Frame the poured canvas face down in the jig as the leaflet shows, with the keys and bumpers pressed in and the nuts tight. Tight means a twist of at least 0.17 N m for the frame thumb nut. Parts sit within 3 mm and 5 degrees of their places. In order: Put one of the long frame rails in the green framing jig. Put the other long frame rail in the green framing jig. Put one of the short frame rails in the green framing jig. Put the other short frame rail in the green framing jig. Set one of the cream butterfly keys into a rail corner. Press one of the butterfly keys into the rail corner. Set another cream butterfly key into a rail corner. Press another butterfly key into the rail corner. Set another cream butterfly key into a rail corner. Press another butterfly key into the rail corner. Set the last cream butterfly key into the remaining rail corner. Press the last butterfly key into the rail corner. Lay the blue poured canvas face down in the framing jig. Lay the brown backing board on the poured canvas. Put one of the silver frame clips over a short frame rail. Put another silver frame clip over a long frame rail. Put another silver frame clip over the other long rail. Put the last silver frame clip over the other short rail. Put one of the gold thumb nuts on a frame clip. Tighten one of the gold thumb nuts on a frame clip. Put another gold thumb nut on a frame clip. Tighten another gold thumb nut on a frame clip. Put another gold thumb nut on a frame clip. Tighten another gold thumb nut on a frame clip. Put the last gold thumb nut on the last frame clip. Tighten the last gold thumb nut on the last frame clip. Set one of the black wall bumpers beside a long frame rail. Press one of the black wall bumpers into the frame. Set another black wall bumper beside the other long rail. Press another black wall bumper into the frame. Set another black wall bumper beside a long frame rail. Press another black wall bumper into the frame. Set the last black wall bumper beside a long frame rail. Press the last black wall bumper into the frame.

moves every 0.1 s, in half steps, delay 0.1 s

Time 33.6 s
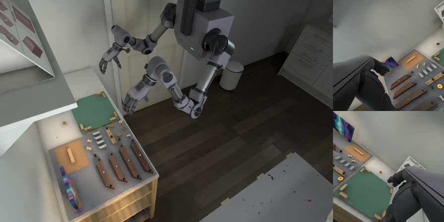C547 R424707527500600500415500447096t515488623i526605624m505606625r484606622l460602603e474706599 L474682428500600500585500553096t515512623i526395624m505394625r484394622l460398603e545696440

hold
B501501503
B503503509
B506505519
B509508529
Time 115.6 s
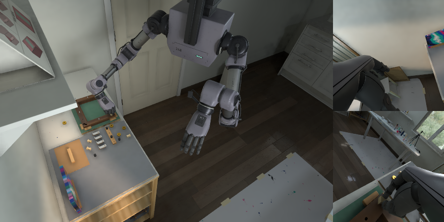C547 R423771489504600497581495442000t515538624i521555625m505545562r488543555l472540551e448695558 L535676376500600500547500588096t515512623i526395624m505394625r484394622l460398603e590691421

hold
R498500502
R498500500
hold
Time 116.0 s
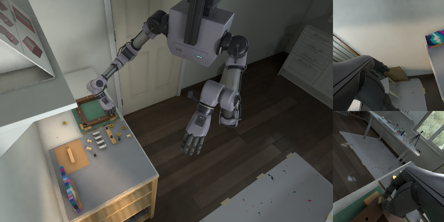C547 R423771489504600497581495442000t515538624i521555625m505545562r488543555l472540551e448695559 L535676376500600500547500588096t515512623i526395624m505394625r484394622l460398603e590691421

hold
Rt502506498i500495498
Rt500501500i500499500
Rt500499500i500501500
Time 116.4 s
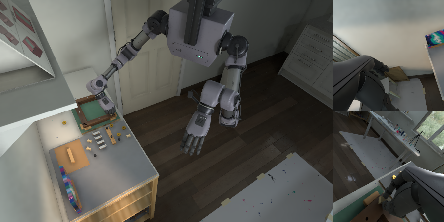C547 R423771489504600497581495442000t515538624i521555625m505545562r488543555l472540551e448695558 L535676376500600500547500588096t515512623i526395624m505394625r484394622l460398603e590691421

Rt500499500
Rt500499500i500501500
Rt500499500
Rt501495500i501505500m500500501r500500501
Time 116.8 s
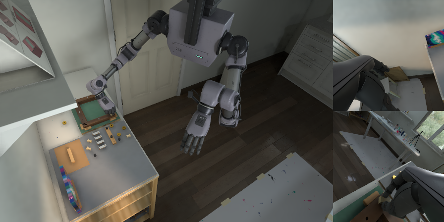C547 R423771489504600497581495442000t514536624i521557626m505545562r488543555l472540551e448695558 L535676376500600500547500588096t515512623i526395624m505394625r484394622l460398603e590691421

Rt501494500i501506500m500499505r500498505l500499504
Rt500496500m500498507r500499505l501498505
Ri500502500m500498508r500499505l501498506
R500496500m500500506r500499505l500499505
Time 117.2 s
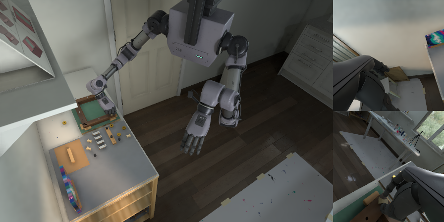C547 R423771489504600497581495442007t515531624i522562626m505544567r488542559l473538554e448695558 L535676376500600500547500588096t515512623i526395624m505394625r484394622l460398603e590691421

R500488498m500500504r500499505
R498484500
R494486503m500500501
R488490505m500500501
